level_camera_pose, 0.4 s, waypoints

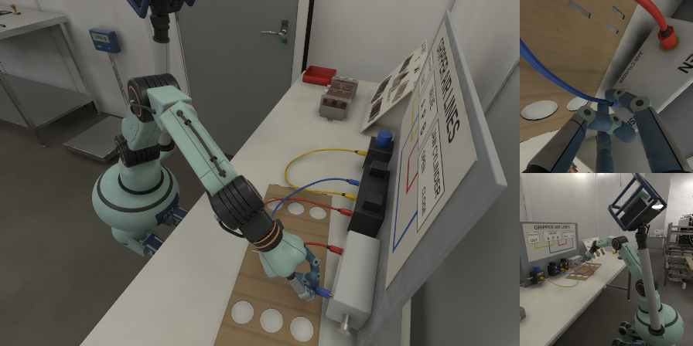R 111 557 262, 59 77 -25, 71 -64 -30, 17, tips 0 28 102, 11 0 147, -10 0 147. Base. Camera 618, 1 67 74, 100 -1 0
R528639315559577475571436470017t500500500i500500500m500500500 B500500500

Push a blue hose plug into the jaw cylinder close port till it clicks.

R528639315559577475571436470034t500500499i513509500m489508500
